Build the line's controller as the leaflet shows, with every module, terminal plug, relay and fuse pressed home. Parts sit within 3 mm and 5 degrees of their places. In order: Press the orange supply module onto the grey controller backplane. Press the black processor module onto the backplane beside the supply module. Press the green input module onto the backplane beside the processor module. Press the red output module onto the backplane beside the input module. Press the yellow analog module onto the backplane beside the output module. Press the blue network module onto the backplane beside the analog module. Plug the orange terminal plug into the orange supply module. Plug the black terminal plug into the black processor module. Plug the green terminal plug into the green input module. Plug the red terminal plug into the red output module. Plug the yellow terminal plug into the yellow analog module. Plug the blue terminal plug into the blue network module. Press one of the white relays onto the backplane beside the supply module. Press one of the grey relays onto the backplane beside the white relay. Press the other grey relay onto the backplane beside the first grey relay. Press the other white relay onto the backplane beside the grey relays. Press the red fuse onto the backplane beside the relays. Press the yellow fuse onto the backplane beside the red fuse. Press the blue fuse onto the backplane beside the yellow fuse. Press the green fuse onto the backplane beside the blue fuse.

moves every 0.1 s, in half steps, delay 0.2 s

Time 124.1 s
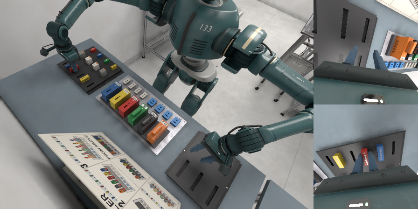C557 R413661404499600500426500567015e441595473 L559652294458591504431465564046e651594318

R507426496e501474502 Le500502500
R515422489
R537440472
R559464453
R572486442
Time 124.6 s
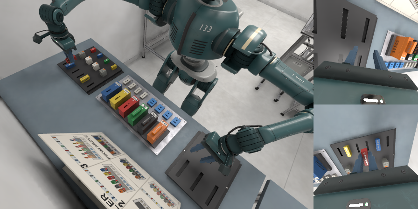C557 R415644402499600499426500568015e441589474 L559652294458591504431465564046e651594318

R577496438
R580500440e493490452
R578500440
R577500438
R575500439
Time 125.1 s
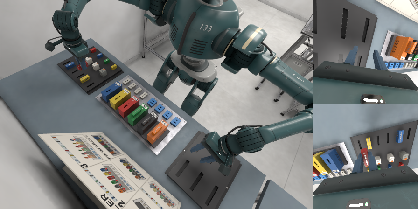C557 R435640387499600500426499568015e440587463 L559652294458591504431465564046e651593318

R578498440e503492434
R576498441
R575500439
R577500437
R575500439e518492423
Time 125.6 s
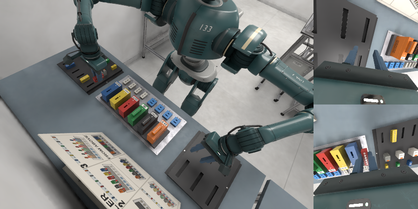C557 R455640371499600500426499568015e440585446 L559652294458591504431465564046e651594318

R575500439
R572500442
R571502447
R562502451
R552508459e528498449
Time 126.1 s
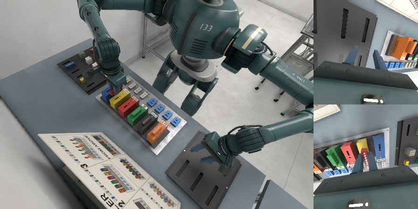C557 R475641355499600500426499568015e445584425 L559652294458591504431465564046e651593318

R537516470 Le500500500
R523522480
R512522490
R505518496
hold
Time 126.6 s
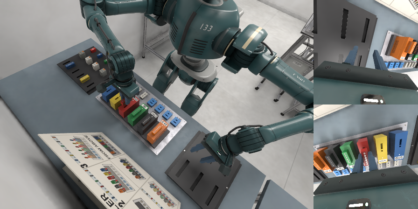C557 R486644347499600500426499567015e451584413 L559652294458591504431465564046e651593318

R500502500
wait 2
R498504501
R500508500
R500508500
R500506500
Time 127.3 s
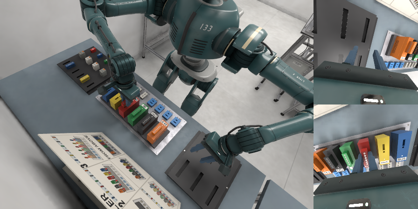C557 R486646346499600500426500567015e452586412 L559652294458591504431465564046e651593318

R500506500
R501506502
R501508502
R500508500
R498510501
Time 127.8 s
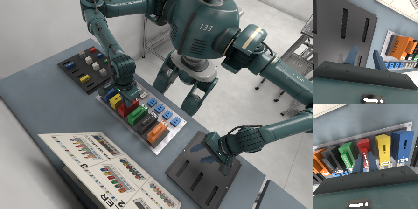C557 R486648346499600500426500568015e451587412 L559652294458591504431465564046e651593318

R498512501
R498512501
R498514501
R498516501
R498516501
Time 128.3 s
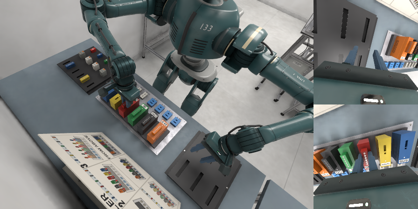C557 R486649346499600499426500568015e451587412 L559652294458591504431465564046e651593318

R498514501
R498516501
R498518501
R498520501
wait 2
R498514501
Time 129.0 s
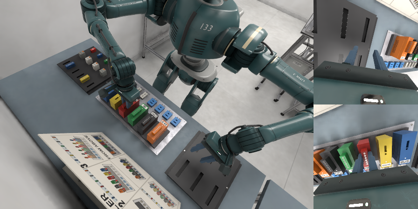C557 R486650346500600499426500568015e451588412 L559652294458591504431465564046e651593318

R498510501
R498504501
R498500501
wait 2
R498500501500500500514
R498500501500500500513
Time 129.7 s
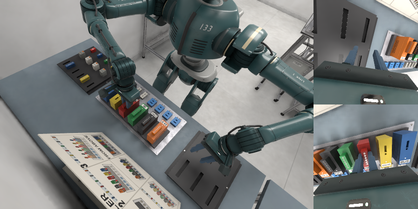C557 R486650346499600500426500568015e451588412 L559652294458591504431465564046e651593318

hold
hold
hold
hold
R500490500
R498480501
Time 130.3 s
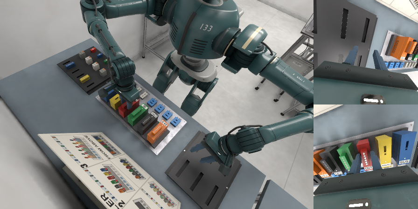C557 R486650346499600500426500568028e451588413 L559652294458591504431465564046e651593318

R493470504
R485466511
R468468525
R451478538
R436490549
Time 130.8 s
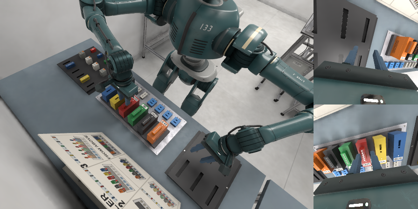C557 R483643348499600499426500568028e450586414 L559652294458591504431465564046e651593318

R427496556
R424498559e473498575
R422500560502500499504
R422500560
R423502557
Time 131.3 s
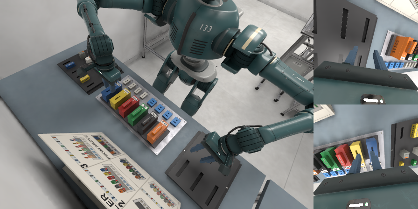C557 R465641362500600499426500568028e443585431 L559653294458591504431465564046e651594318

R423504557
R422502560e493500571
R422502560
R422502558
R425512557500500500503
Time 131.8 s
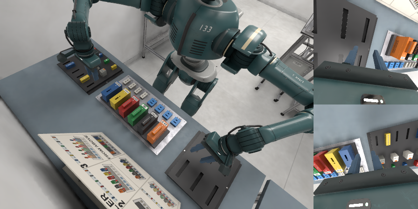C557 R445641377500600500426500568032e439586450 L559652294458591504431465564046e652594318

R432524552
R454550535501500502495
R480570517
R495574504e500518500
R498568501
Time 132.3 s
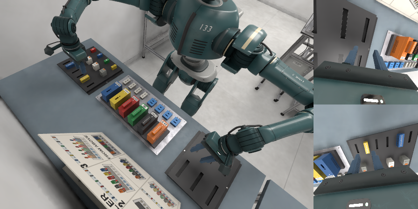C557 R429649390500600500426500567030e440590464 L559652294458591504431465564046e651594318

R499554498
R502542499
R501524497
R500514500
hold
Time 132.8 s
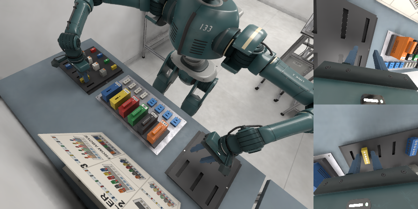C557 R429664390500600500426500567030e439595463 L559652294458591504431465564046e651593318

R500502500
hold
R500500500500500500470
hold
R500500500
hold
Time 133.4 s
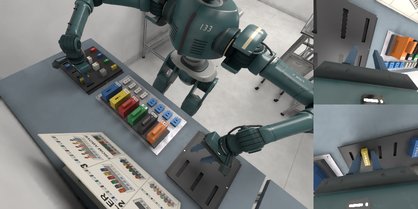C557 R429665390499600500426500567024e439595463 L559652294458591504431465564046e651593318

hold
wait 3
R500494500
R500486500
R500474500
R500462500
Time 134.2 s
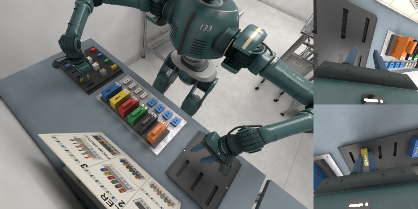C557 R429665390499600500426500567015e439595463 L559652294458591504431465564046e651593318

R500446500
R502434499
R510424493e501470496
R522422483
R548444464
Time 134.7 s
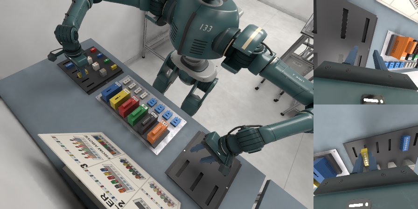C557 R429653390499600500426500567015e440592464 L559652294458591504431465564046e651593318

R570470449
R584492441
R586498440e501488437
R586500438
R584500439
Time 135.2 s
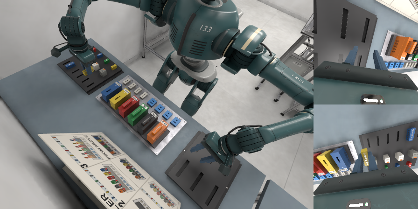C557 R442641380499600500426499567015e439587454 L559652294458591504431465564046e651594318

R582502439
R580500442
R570502449e519494433
R560506456 Le500496500
R541514469
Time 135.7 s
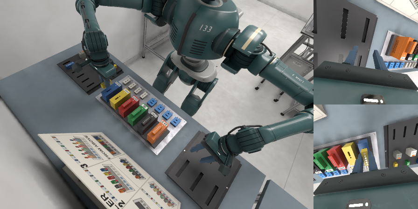C557 R464641364499600500426499568015e442585435 L559652294458591504431465564046e651594318

R527522479
R516524491
R507516496
R502508499
hold
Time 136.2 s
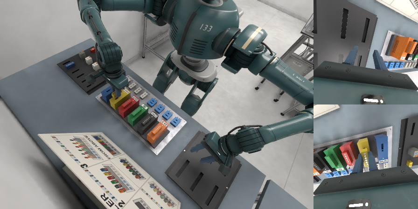C557 R475645356499600500426499568015e445586424 L559653294458591504431465564046e651593318

hold
R498504501
R498508501
R499508498
R499506498
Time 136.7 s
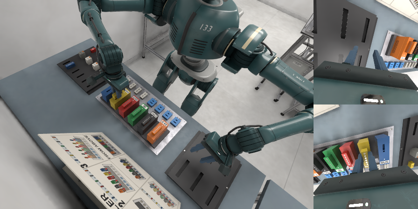C557 R475646356499600500426500567015e445586424 L559652294458591504431465564046e651593318

R500506500
R501506502
R501506502
R500508500
R500510500
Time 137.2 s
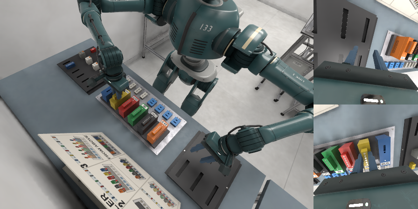C557 R475648356499600500426500568015e445587424 L559652294458591504431465564046e651593318

R498510501
R498512501500500500500
R498512501
R498514501
R498516501
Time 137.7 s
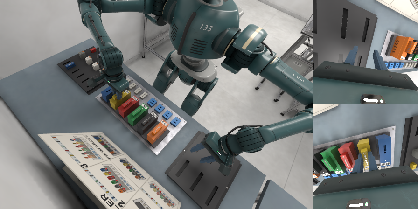C557 R475649356500600500426500568015e445588424 L559652294458591504431465564046e651593318

R498516501
R498514501
R498516501
R498518501
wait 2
R498512501
R498508501
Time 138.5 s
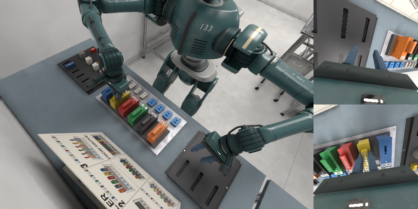C557 R475650356500600500426500568015e445588424 L559652294458591504431465564046e651593318

R498502501
R498498501
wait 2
R498498501500500500514
R498498501500500500513
hold
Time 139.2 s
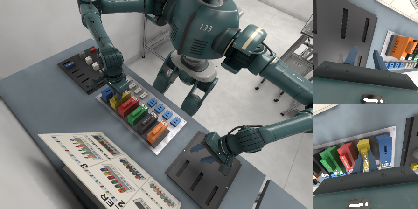C557 R475650356500600500426500568015e445588424 L559652294458591504431465564046e651593318

hold
hold
hold
R500490500
R498478501
R492468507
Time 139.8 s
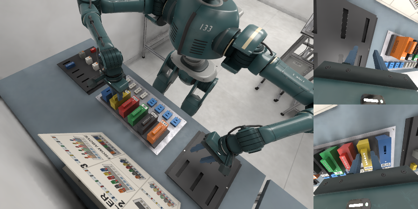C557 R475649356500600500426500568028e445588424 L559652294458591504431465564046e651593318

R482464516
R465472530
R448484541
R432494552
R422498560e482498579
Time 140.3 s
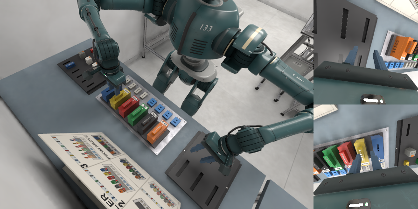C557 R471642359500600499426500568028e443585429 L559652294458591504431465564046e651593318

R419502563
R419502563500500500504
R419500563
R419498565
R419498565503500501497e502500566
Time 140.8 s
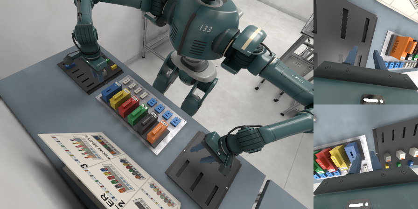C557 R451641375500600499426501568030e439586449 L559652294458591504431465564046e652594318

R419500565
R419500563
R419502563
R419502565500500500500
R421502564
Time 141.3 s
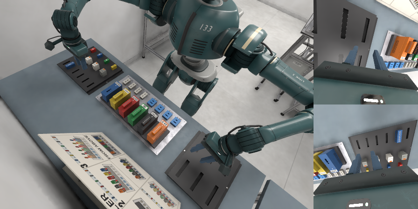C557 R430641392500600500426500568029e440588466 L559652294458591504431465564046e651593318

R419508563
R425518557501500502504e508502525
R447548539
R473572521500500500497
R490580507
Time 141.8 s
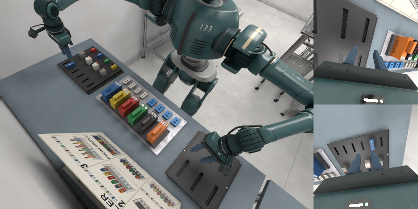C557 R409643409500600500426500567033e442589476 L559652294458591504431465564046e651594318

R497570503
R500554500
R500542500
R500528500
R502516499
